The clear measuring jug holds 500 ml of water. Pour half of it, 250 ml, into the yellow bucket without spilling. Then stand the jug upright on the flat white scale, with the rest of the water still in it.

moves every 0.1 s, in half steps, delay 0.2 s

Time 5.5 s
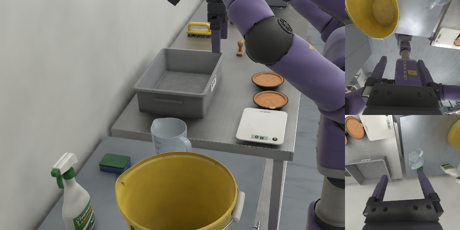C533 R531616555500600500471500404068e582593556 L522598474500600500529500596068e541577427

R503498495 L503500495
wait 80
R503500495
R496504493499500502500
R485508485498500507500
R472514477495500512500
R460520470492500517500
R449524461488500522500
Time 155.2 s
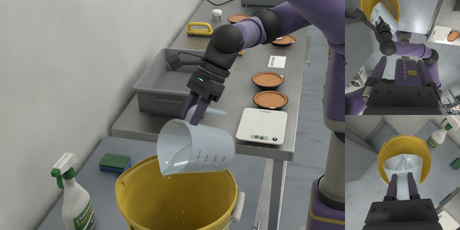C533 R503628444453583470446499584022e554602505 L522564473500600500529500596068e542543428

hold
hold
hold
hold
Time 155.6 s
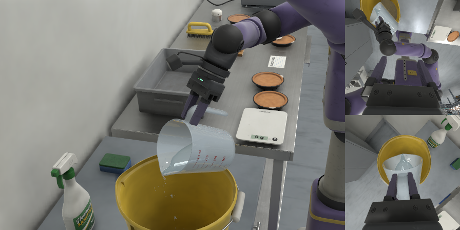C533 R503628444453583470446499584022e554602505 L522564473500600500529500596068e542543428

hold
hold
hold
hold
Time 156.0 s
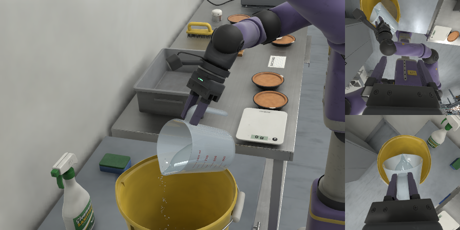C533 R503628444453583470446499584022e554602505 L522564473500600500529500596068e542543428

hold
hold
hold
hold
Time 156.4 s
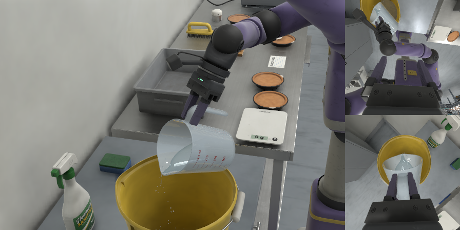C533 R503628444453583470446499584022e554602505 L522564473500600500529500596068e542543428

hold
hold
hold
hold
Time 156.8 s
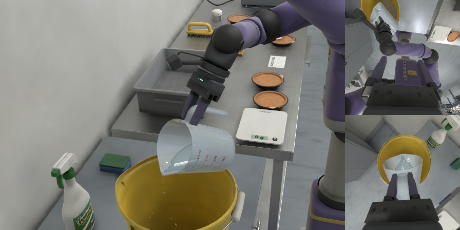C533 R503628444453583470446499584022e554602505 L522564473500600500529500596068e542543428

hold
hold
hold
hold
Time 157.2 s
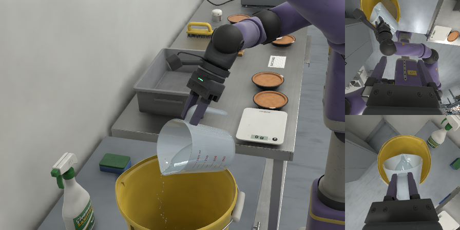C533 R503628444453583470446499584022e554602505 L522564473500600500529500596068e542543428

hold
hold
hold
hold
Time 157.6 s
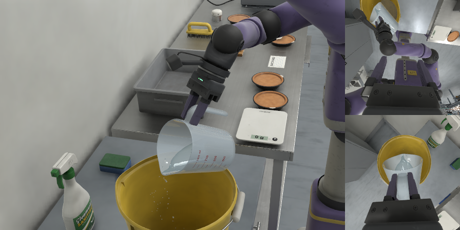C533 R503628444453583470446499584022e554602505 L522564473500600500529500596068e542543428

hold
hold
hold
hold
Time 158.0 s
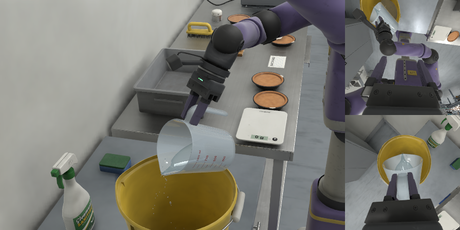C533 R503628444453583470446499584022e554602505 L522564473500600500529500596068e542543428

hold
hold
hold
hold
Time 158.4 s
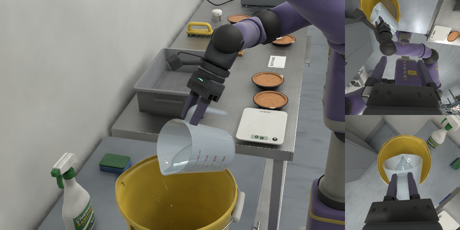C533 R503628444453583470446499584022e554602505 L522564473500600500529500596068e542543428

hold
hold
hold
hold
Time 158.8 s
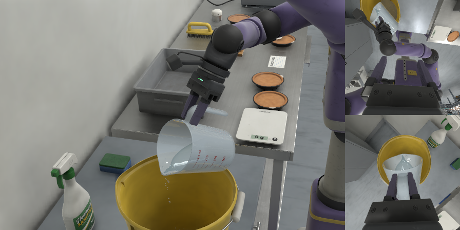C533 R503628444453583470446499584022e554602505 L522564473500600500529500596068e542543428

hold
hold
hold
hold
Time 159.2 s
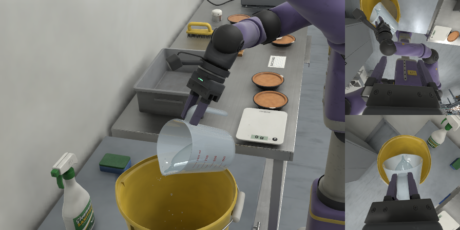C533 R503628444453583470446499584022e554602505 L522564473500600500529500596068e542543428

hold
hold
hold
hold
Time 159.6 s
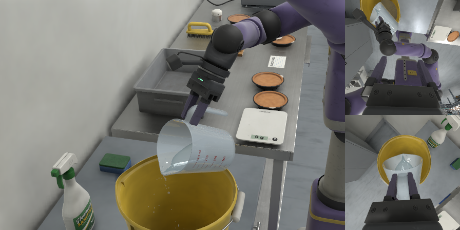C533 R503628444453583470446499584022e554602505 L522564473500600500529500596068e542543428

hold
hold
hold
hold
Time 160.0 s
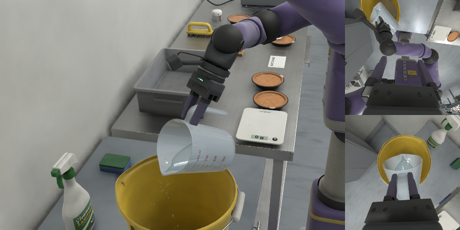C533 R503628444453583470446499584022e554602505 L522564473500600500529500596068e542543428

hold
hold
hold
hold
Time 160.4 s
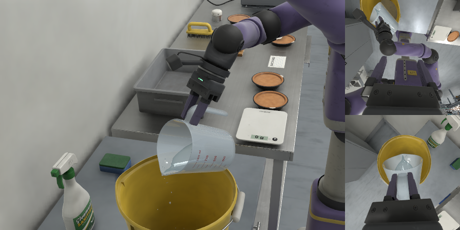C533 R503628444453583470446499584022e554602505 L522564473500600500529500596068e542543428

hold
hold
hold
hold
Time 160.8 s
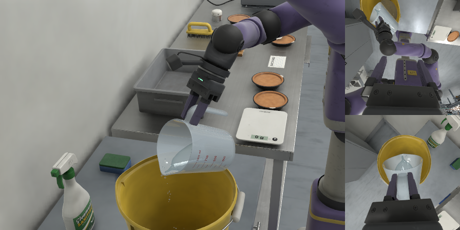C533 R503628444453583470446499584022e554602505 L522564473500600500529500596068e542543428

hold
hold
hold
hold
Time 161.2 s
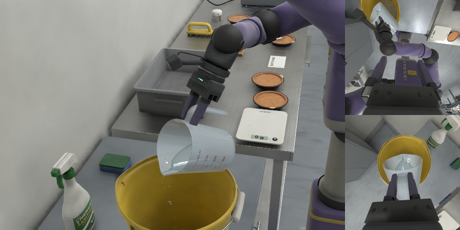C533 R503628444453583470446499584022e554602505 L522564473500600500529500596068e542543428

hold
hold
hold
hold
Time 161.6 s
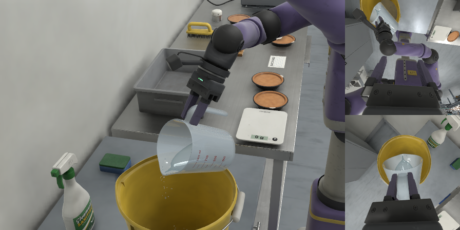C533 R503628444453583470446499584022e554602505 L522564473500600500529500596068e542543428

hold
hold
hold
hold
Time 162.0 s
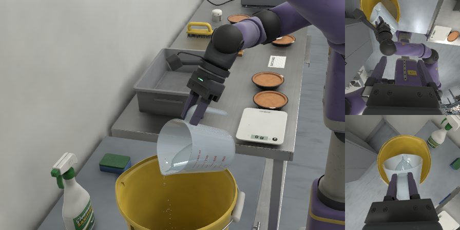C533 R503628444453583470446499584022e554602505 L522564473500600500529500596068e542543428

hold
hold
hold
hold
